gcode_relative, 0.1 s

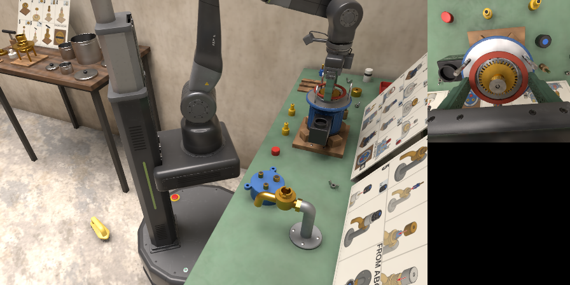R 453 -138 950, 0 0 -100, 59 80 0, 94. Base. Camera -49 -948 1459, 12 78 -61, 98 -20 -6

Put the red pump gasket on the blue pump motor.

G91 G1 X0.2 Y-0.1 Z-2.2 A0.0 B0.0 C0.0 S88.0
